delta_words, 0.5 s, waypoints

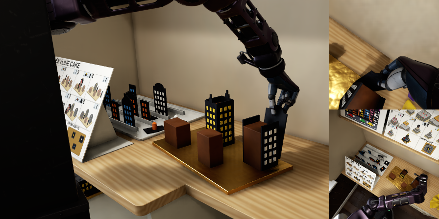R 276 338 951, -18 97 -14, 87 22 43, 0, tips 13 31 105, 21 43 106, 5 45 106, -8 35 50, -18 34 45. Base. Camera 486, -2 31 95, 100 8 0

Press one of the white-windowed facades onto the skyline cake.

R left 18 down 6 near 9 tipaway 0 close 1t501508498i499496498m499497499r500500500l500500500 B500500500
